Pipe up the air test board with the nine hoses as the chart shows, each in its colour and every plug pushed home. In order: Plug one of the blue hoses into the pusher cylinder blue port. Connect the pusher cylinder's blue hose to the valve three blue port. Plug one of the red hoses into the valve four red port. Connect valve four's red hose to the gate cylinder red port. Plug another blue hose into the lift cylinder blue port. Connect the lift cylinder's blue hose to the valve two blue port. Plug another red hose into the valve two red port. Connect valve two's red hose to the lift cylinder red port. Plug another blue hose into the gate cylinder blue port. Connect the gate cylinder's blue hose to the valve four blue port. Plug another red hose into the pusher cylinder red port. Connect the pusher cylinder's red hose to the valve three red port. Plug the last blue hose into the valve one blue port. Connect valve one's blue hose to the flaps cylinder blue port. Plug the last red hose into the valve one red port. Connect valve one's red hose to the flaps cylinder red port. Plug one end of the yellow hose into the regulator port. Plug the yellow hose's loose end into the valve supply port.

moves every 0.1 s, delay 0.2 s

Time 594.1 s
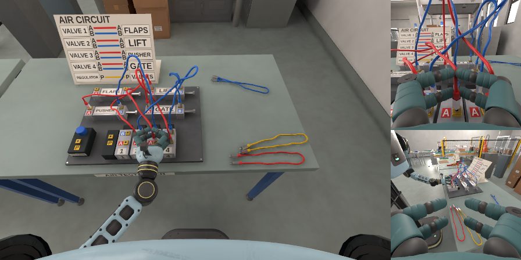C558 R616573311406526524525500597026t519479609i519521609m481521609r481479609e624571236 L464634340500499600600503501000t519507608i519491609m481491607r481511609e424614223 E500557

Lt500494496i500510493m500504498r500495497
Lt500496498i500506496m500500501r500499500
L499500499
Lm500501500r500498499
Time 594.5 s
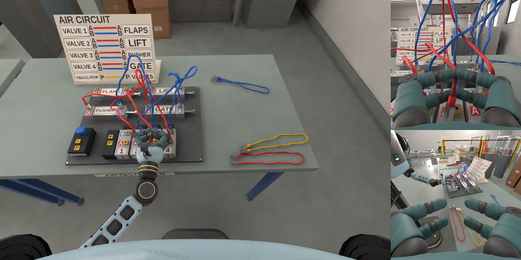C558 R616573311406526524525500597026t519479609i519521609m481521609r481479609e624571236 L464635340500499600600503501000t519507608i519492608m481495605r481506606e424614223 E500557

Li500508495m500502499
hold
L499499499
L499496495
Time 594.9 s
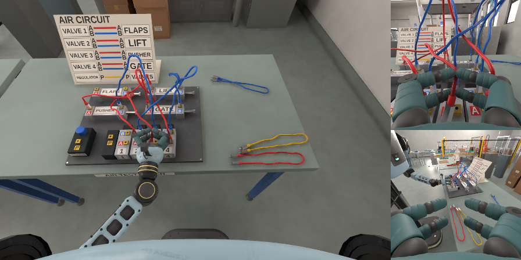C558 R616573311406526524525500597026t519479609i519521609m481521609r481479609e624571236 L464635340500499600600503501000t519507608i519491609m481494606r481507607e424614223 E500557

L499493491
L498489486
L498488484r500497498
L498491487
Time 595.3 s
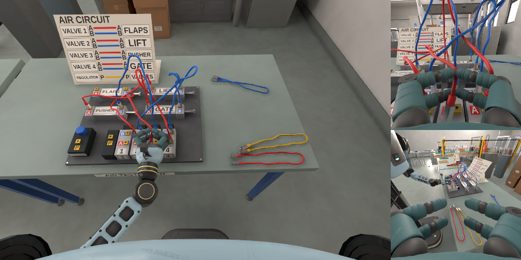C558 R616573311406526524525500597026t519479609i519521609m481521609r481479609e624571236 L464634338500499600600503501000t519507609i519491610m481494606r481507607e424614221 E500557

Lt500495497m500503498
Lm500502499
hold
hold
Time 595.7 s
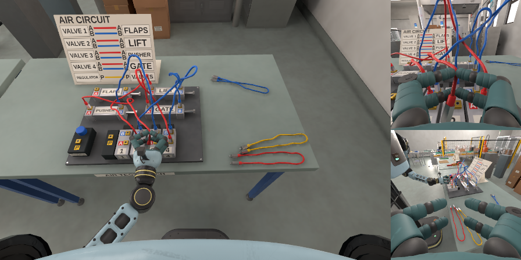C558 R616573311406526524525500597026t519479609i519521609m481521609r481479609e624571236 L463631334500499600600503500000t519507609i519491610m481494606r481507607e423612218 E500557

hold
Lt500496498m500504502r500496502
hold
hold
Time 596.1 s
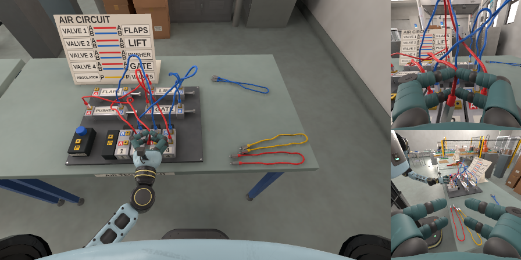C558 R616573311406526524525500597026t519479609i519521609m481521609r481479609e624571236 L463631334500499600600503501000t519507609i519491610m481494607r481507607e422612217 E500557

Lm500504501r500496501
Lm500504501r500496501
Lm500504501r500496501
Lm500504501r500496501
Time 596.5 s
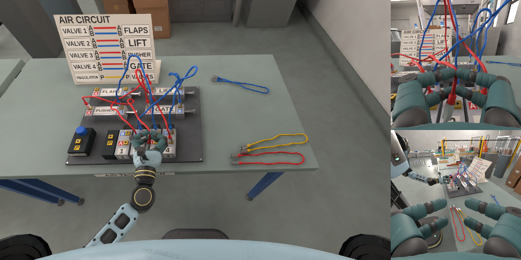C558 R616573311406526524525500597026t519479609i519521609m481521609r481479609e624571236 L463631334500499600600503501000t519507609i519491610m481494611r481507612e422612218 E500557

Lm500504501r500496501
Lm500504501r500496501
Lm500504501r500496501
Lm500503501r500496501
Lm500503501r500497501
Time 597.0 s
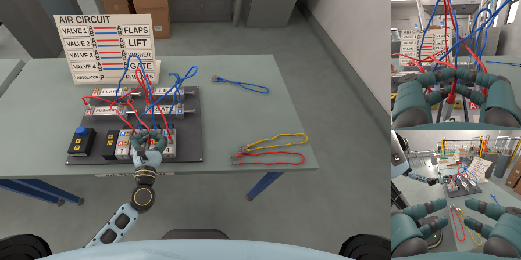C558 R616573311406526524525500597026t519479609i519521609m481521609r481479609e624571236 L463631334500499600600503501000t519507609i519491610m481495616r481507617e422612218 E500557

Lm500502502r500498502
Lm500501502
Lm500496503r500504503
Lm500490504r500510504
Lm500490504r500510504
Lm500490503r500510503
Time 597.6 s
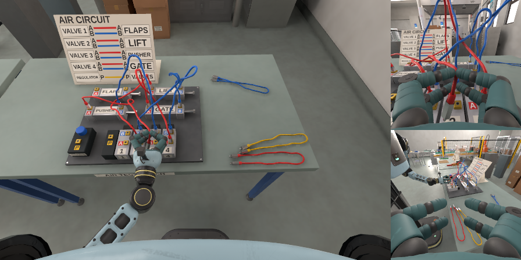C558 R616573311406526524525500597026t519479609i519521609m481521609r481479609e624571236 L463631334500499600600503501000t519507609i519491610m481492622r481509622e422612218 E500557

Lm500493503r500507503
Lm500495502r500506502
Lm500496502r500504502
Lm500496502r500504502
